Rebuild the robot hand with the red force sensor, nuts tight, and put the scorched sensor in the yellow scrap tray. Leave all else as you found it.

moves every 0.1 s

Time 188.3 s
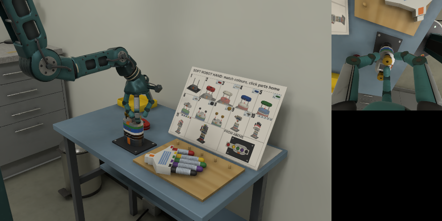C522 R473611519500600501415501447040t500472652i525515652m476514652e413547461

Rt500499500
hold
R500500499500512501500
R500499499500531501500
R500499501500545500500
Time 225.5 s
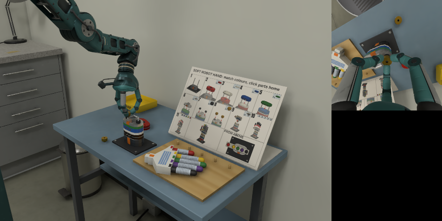C522 R461612530500600500504500600018t500483651i516509652m485509651e431527496

R500499500500441500500i483490490m515490491
R500499500500441499500t500514493i481489488m518488489
R500499500500441499500t500516492i478487486m520487487
R500499500500441500500t500518491i476486484m522485485
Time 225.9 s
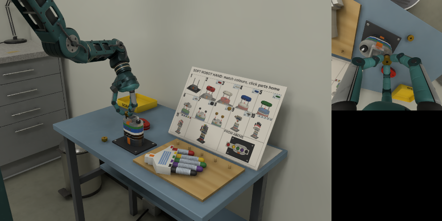C522 R461612530500600500428500570018t500483651i516509651m485509651e421537487

R500499500500440500500m522485484
R499499500501440499500m522485484
R499499500501441499500m522485484
R499499499500442500500m522485484
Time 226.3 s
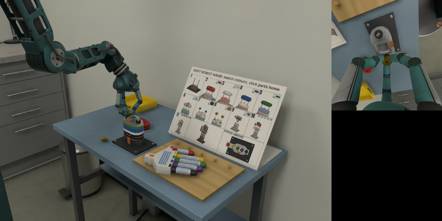C522 R461612530500600500400500492017t500484651i515509651m485509651e413544472

R499499499500444500500m522485484
R499499499501448500500t500517491i477487485m521485486
R500498499501462500500t500508496i489494494m511493494
R500498499501482500500t500499500i499500500m500500501
